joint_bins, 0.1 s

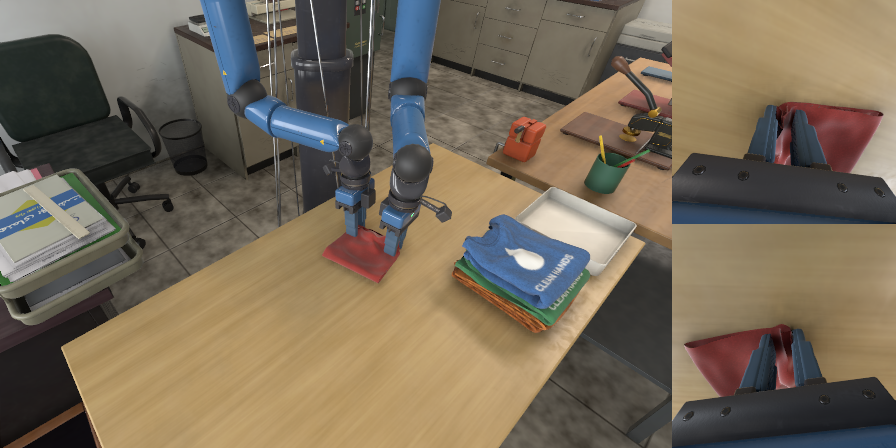R joints -52 0 94 -3 -89 0, 322 76 14, 11 4 -99, -78 62 -6, 22. L joints -7 -8 102 4 -92 -120, 389 160 14, 3 -7 -100, 79 -61 7, 20. Torso joints 749. Base. Camera 1023 4 650, -75 3 -66, 3 100 0

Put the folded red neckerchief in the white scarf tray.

128 128 128 128 128 128 58 128 128 128 129 128 128 54 128 128 128 128
